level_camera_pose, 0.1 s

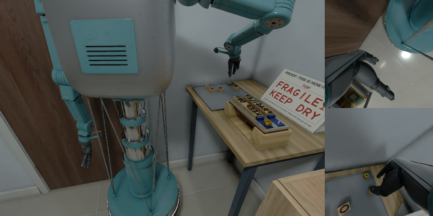R 410 366 977, 0 100 0, 70 0 71, 18, tips 15 24 124, 15 70 125, 7 44 74. L -435 726 611, -4 57 -82, 25 -79 -56, 96, tips 15 12 123, 21 -106 124, 4 -106 125. Base. Camera 1268, -1 52 85, 100 3 0
R603591494500600500570500571018t500500500i500500500m500500500 L391681403496557418525421444096t500500500i500500500m500500500 B500500500

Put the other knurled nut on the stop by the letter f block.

R603592495500600500570500571018t499501500m500500499
